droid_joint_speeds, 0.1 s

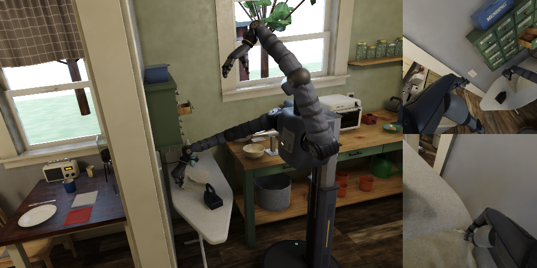R joints 62 33 -62 51 81 -51 -28, 708 -265 915, -1 0 -100, 82 57 -1, 0, tips 15 42 125, 16 55 126, 6 45 63, -10 43 56, -22 42 51. L joints 163 -7 -100 38 124 -109 48, 370 -50 1605, 0 0 -100, -100 0 0, 96, tips 15 12 123, 21 -106 124, 4 -106 125, -13 -107 122, -28 -104 102. Torso joints 774. Camera 763 1162 1794, -14 -92 -36, -98 19 -10

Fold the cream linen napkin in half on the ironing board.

[0.05, 0.13, -0.26, 0.21, 0.08, 0.21, 0.24, 1.00, 0.000, 0.000, 0.000, 0.000, 0.000, 0.000, 0.000, 0.000, 0.000, 0.000, 0.000, 0.000, 0.000, 0.000, 0.000, 0.01, 0.06, 0.01, 0.14, 0.01, 0.04, 0.07, 0.00, 0.000, 0.000, 0.000, 0.000, 0.000, 0.000, 0.000, 0.000, 0.000, 0.000, 0.000, 0.000, 0.000, 0.000, 0.000, 0.014]
